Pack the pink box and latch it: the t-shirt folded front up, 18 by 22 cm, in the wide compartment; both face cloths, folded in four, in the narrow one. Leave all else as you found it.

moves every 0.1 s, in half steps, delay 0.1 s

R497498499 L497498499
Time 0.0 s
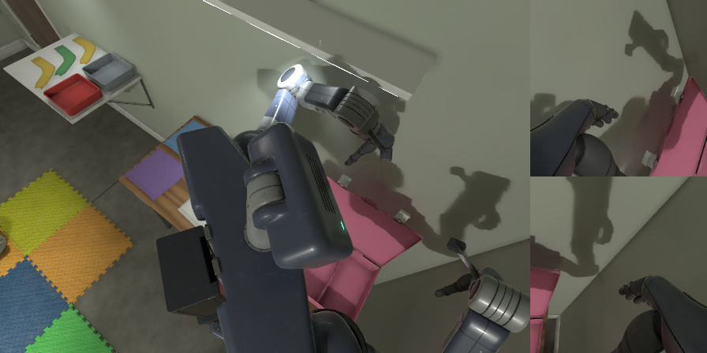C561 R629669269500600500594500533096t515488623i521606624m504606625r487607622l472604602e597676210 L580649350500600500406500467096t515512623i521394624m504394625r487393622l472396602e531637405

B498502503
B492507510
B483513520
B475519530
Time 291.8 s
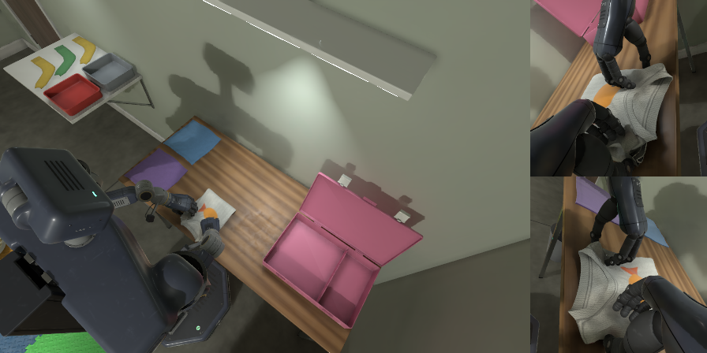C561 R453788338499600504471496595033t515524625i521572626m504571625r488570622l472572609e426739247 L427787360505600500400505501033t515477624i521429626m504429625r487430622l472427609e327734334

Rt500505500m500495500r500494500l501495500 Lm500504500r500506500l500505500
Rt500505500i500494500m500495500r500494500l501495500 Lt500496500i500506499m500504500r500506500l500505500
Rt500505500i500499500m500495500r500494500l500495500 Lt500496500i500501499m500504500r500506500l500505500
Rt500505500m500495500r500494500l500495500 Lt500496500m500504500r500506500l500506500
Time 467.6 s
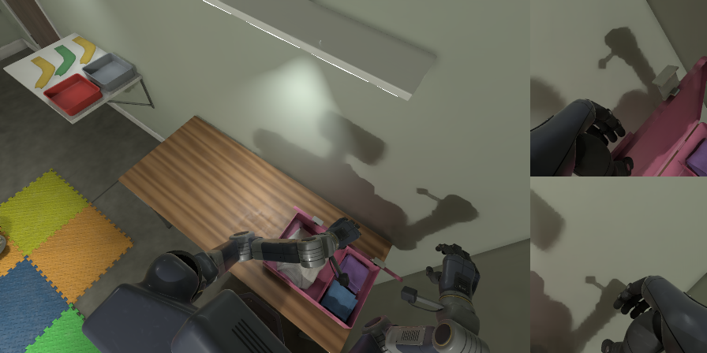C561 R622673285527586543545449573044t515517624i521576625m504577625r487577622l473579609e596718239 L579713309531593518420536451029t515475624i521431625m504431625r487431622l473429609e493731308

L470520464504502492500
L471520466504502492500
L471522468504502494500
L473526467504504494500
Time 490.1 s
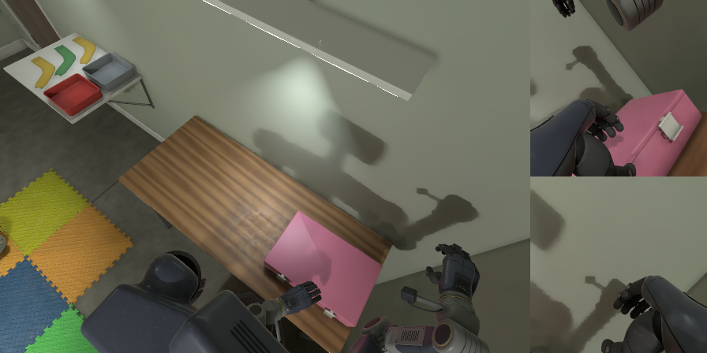C561 R622673285527586544545449573044t515517624i521576625m504577625r487577622l473579609e595718239 L556764269556580521425560471046t515483624i521422625m504423625r487422621l472418610e429743249

L495524510504500492500t500501500i500502500m500499500
L500518513502500493500t500501500m500499500e505496483
L503512514m500499500
L505504513
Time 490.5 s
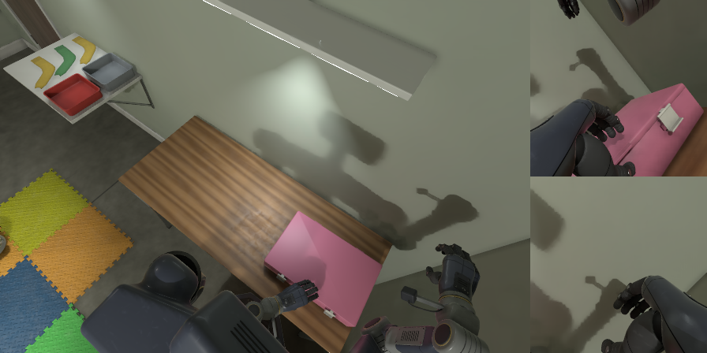C561 R622673285527586543545449573044t515517624i521576625m504577625r487577622l473579609e595719239 L556769271560577522428564473044t515482624i521424625m504423625r487423621l472420610e428741243

L505500509
L503500503
hold
hold
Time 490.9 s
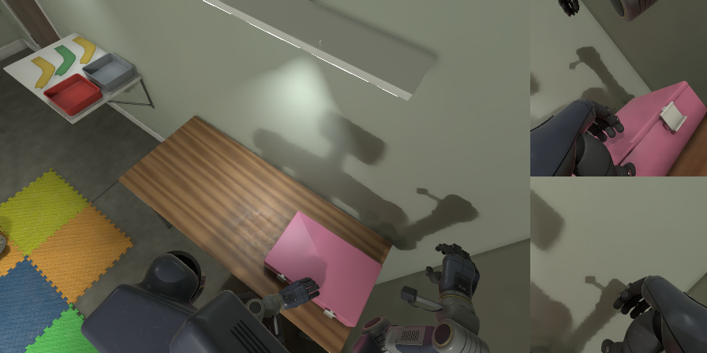C561 R622673285527586543545449573044t515517624i521576625m504577625r487577622l473579609e595718239 L557770273560577522428564473045t515483624i521424625m504423625r487423621l472420610e430742244

L498498501
hold
L499500503
L499500504
L502498506
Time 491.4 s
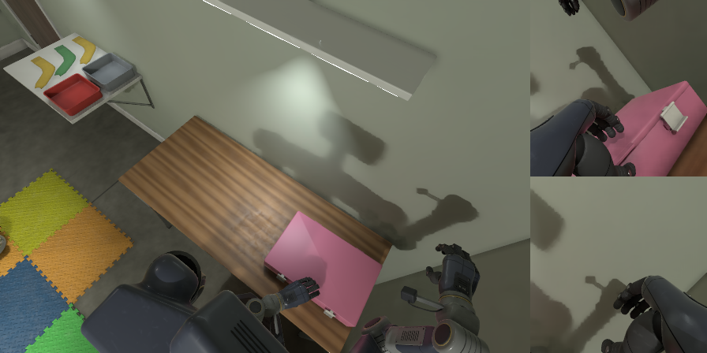C561 R622673285527586543545449573044t515517624i521576625m504577625r487577622l473579609e595718239 L557770273560577522428564473045t515483624i521424625m504423625r487423621l472420610e430742244

L502496506
L502494506
L501492504
L501490502
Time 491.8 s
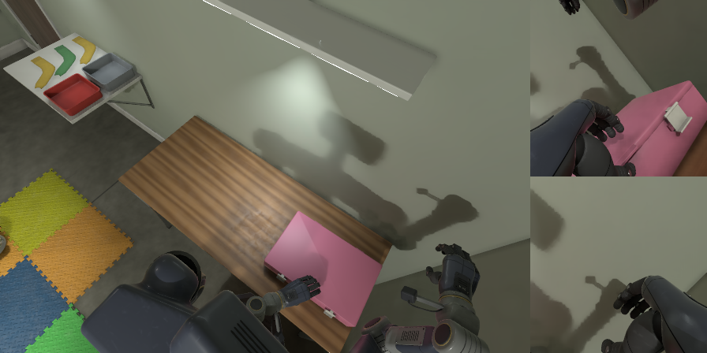C561 R622673285527586543545449573044t515517624i521576625m504577625r487577622l473579609e595718239 L558769275560577522428564473045t515483624i521424625m504423625r487423621l472420610e431743245

L498490501
L498492501
L497492499t499497500
L497492499t499496500
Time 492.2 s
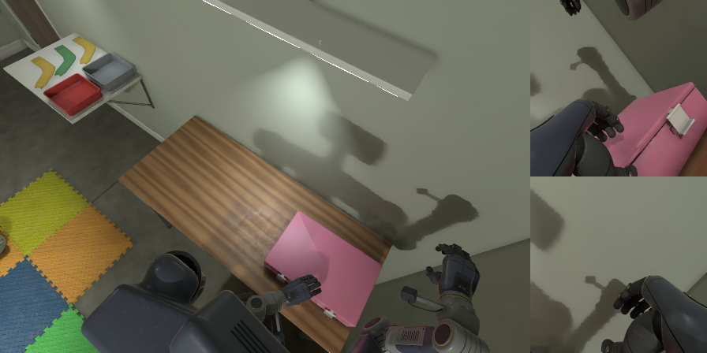C561 R622673285527586543545449573044t515517624i521576625m504577625r487577622l473579609e595718239 L558768275560577522428564473048t516487625i521424625m504423625r487423621l472420610e431743246

Lt499495500
Lt499494500
Lt499493499
Lt499493499
Lt499492499
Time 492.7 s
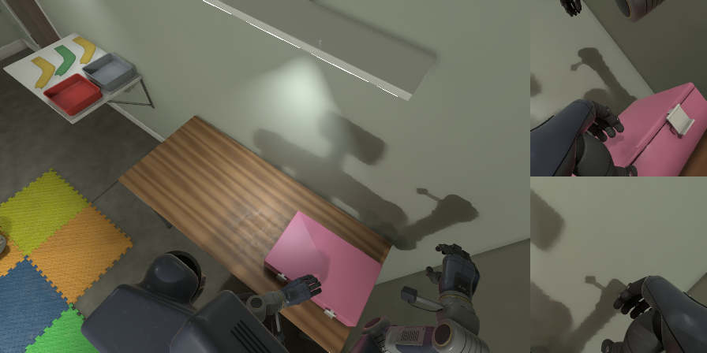C561 R622673285527586544545449573044t515517624i521576625m504577625r487577622l473579609e595718239 L558767275560577522428564473048t515486625i521424625m504423625r487423621l472420610e431743247

hold
hold
hold
L497502499t499494499
L497508499
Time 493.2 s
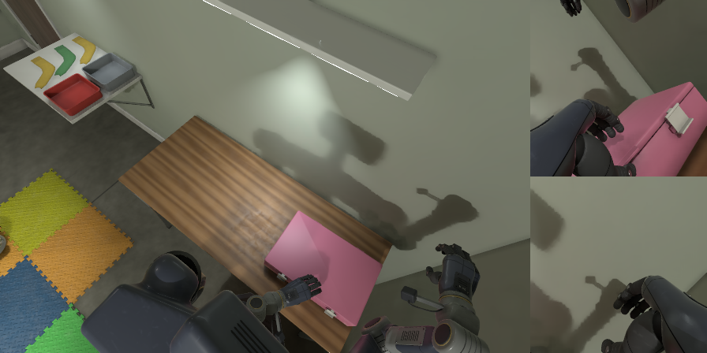C561 R622673285527586543545449573044t515517624i521576625m504577625r487577622l473579609e595718239 L558767275560577522428564473045t515484624i521424625m504423625r487423621l472420610e431743247

L495512498t499494499
L492510495
L488506490e494488479
L487504488t500498500
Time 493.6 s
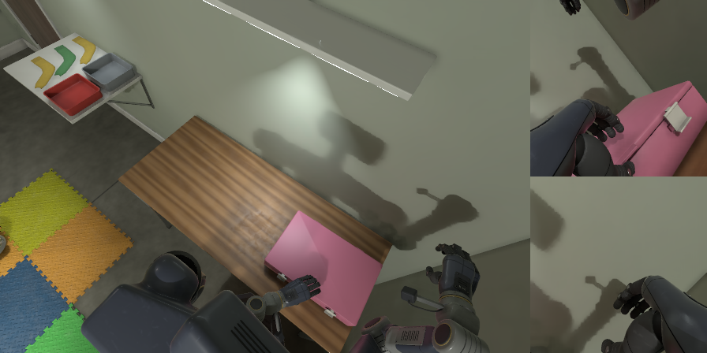C561 R622673285527586543545449573044t515517624i521576625m504577625r487577622l473579609e595718239 L558769275560577522428564473042t514480624i521424625m504423625r487423621l472420610e431742244

L487502488t500500501
L488502491t501504501e488500509
L492500495t501505501
L495500498
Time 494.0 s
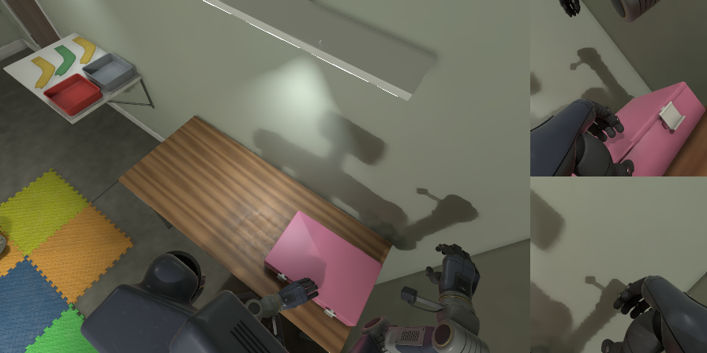C561 R622673285527586544545449573044t515517624i521576625m504577625r487577622l473579609e595719239 L556770272560577522428564473041t514479624i521424625m504423625r487423621l472420610e429741243

Lt500502500
hold
hold
Rt500492500i500508500m500508500r500509500l500508500 L494496500t500508500i500492500m500492501r500492500l500493500
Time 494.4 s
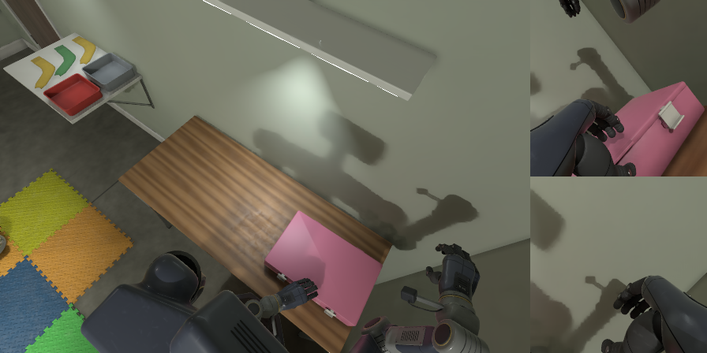C561 R622673285527586543545449573044t515517624i521576625m504577625r487577622l473579609e595719239 L555770272560577522428564473045t515483625i521424625m504423625r487423621l472420610e428741243

Rt500483500i500517500m500517500r500517500l500515498 L489490500t500516500i500483500m500484501r500484500l500486498
Rt500478500i500519500m500522500r500518500l500518496 L480482499t500521500i500480500m500479500r500482500l500482495
Ri500515500r500514500 L473474501i500485500r500486500e476486494
Rr500508500l500506497 L465470510501498502500r500491500
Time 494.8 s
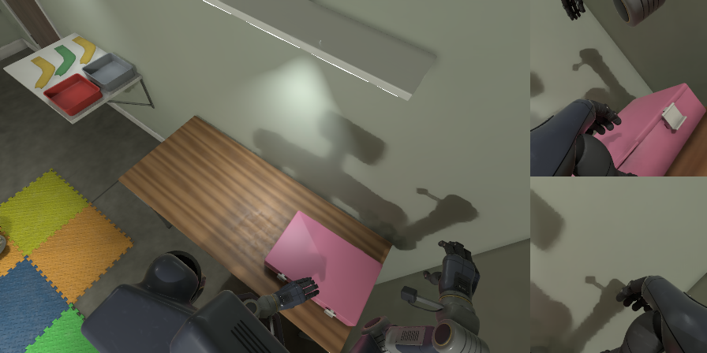C561 R622673285527586543545449573081t515499625i521594626m504595626r487594622l473596607e595718239 L552767272560577522428564473080t515501625i521405626m504405626r487406622l472405607e427739241

L460466523499496503500
Ri500501500 L455466529499496503500t500501500r500498500
Rl499503499 L452468532499494504500
L451472535498494505500
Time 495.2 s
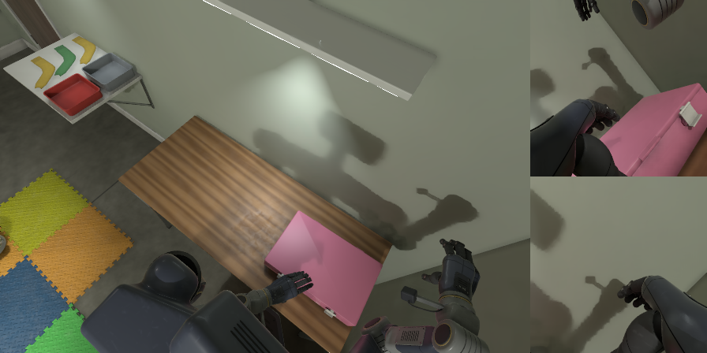C561 R622673285527586544545449573091t515494624i521599626m504600626r487599622l473596606e595719239 L544760278558578523428563471090t515506625i521401626m504401625r487400622l473404606e419736244

L451474535498494505500
L451474535499494504500
L450476537499494504500
L450478537499492503500
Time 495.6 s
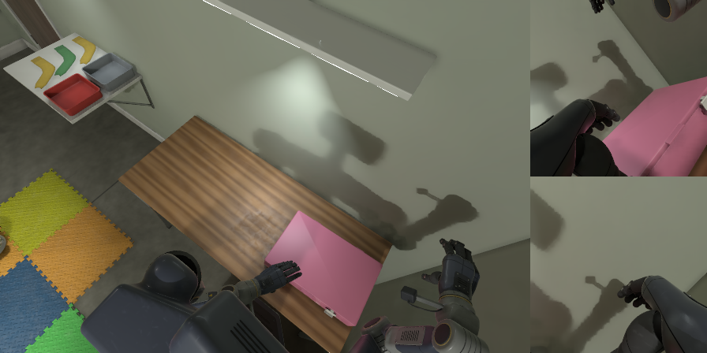C561 R622673285527586544545449573091t515494624i521599626m504600626r487599622l472599605e595719239 L533754286554580524427559466090t515506625i521401626m504401625r487400622l473404606e410732249

L449480536499492503500
L449480536499492503500
L449480536499492503500
L447484536499492503500
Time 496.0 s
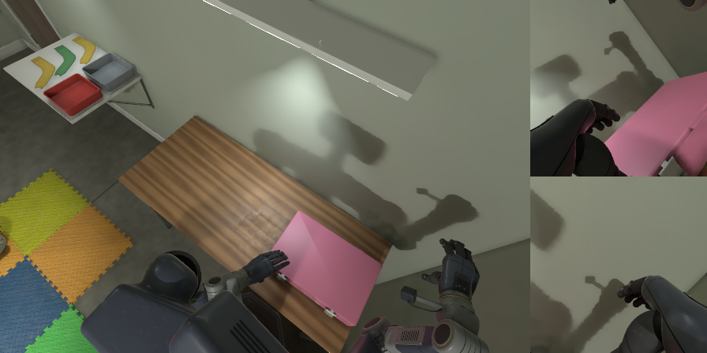C561 R622673285527586544545449573091t515494624i521599626m504600626r487599622l472599605e595719239 L522750294551582526428557462090t515506625i521401626m504401625r487400622l473404606e401725251

L449486536499492504500
L451486535499490503500
L453488534499492503500
L460490530501494502500
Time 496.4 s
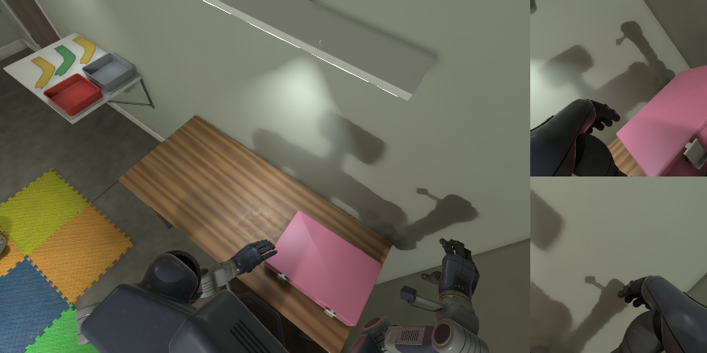C561 R622673285527586543545449573091t515494624i521599626m504600626r487599622l472599605e595719239 L511747302548583528429555456090t515506625i521401626m504401625r487400622l473403606e394715252

L468492524501494502500
L478496516
L486498507
L492500503500498500500
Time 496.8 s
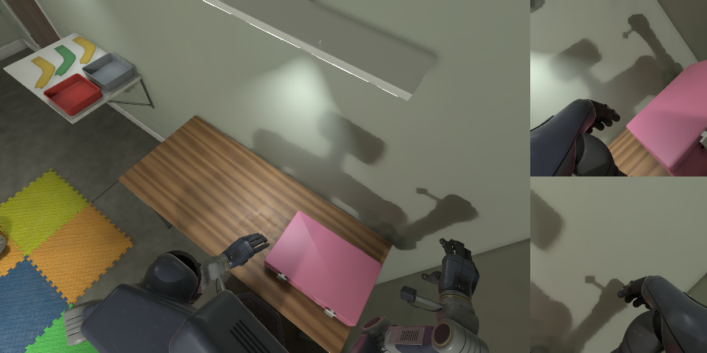C561 R622673285527586543545449573091t515494624i521599626m504600626r487599622l472599605e595719239 L505745307546584529430555454090t515506625i521401626m504401625r487400622l473403606e390708252

hold
hold
hold
hold
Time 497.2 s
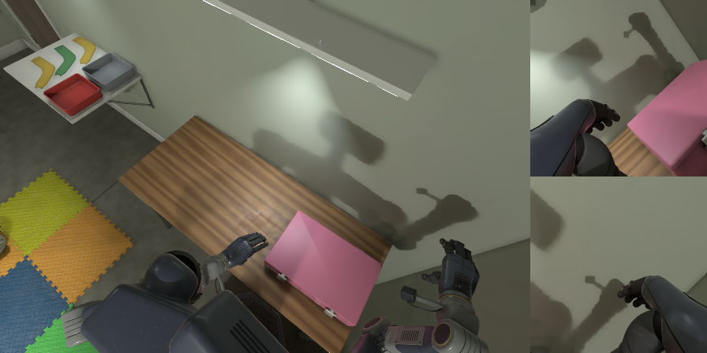C561 R622673285527586543545449573091t515494624i521599626m504600626r487599622l472599605e595719239 L504746307546584530430554454090t515506625i521401626m504401625r487400622l473403606e390708251

hold
R499500498
hold
hold
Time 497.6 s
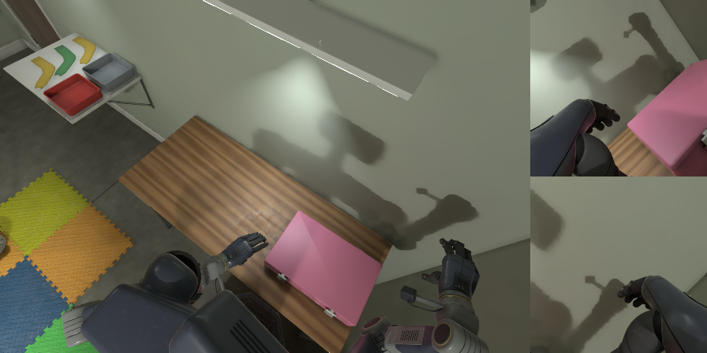C561 R622673285527586543545449573091t515494624i521599626m504600626r487599622l472599605e595719239 L504746307546584530430554454090t515506625i521401626m504401625r487400622l472403606e390708251

hold
hold
hold
hold
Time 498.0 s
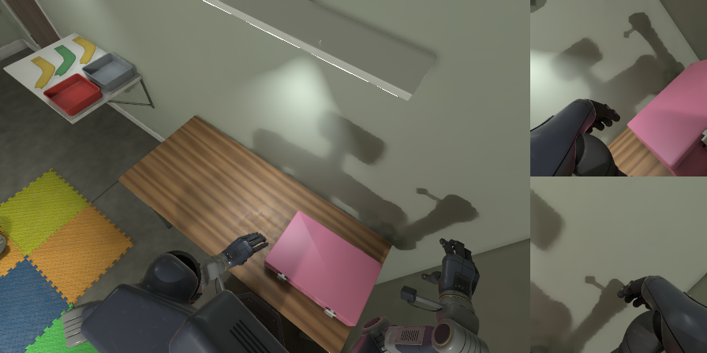C561 R622673285527586543545449573091t515494624i521599626m504600626r487599622l472599605e595719239 L504746307546584530430554454090t515506625i521401626m504401625r487400622l472403606e390708251

done
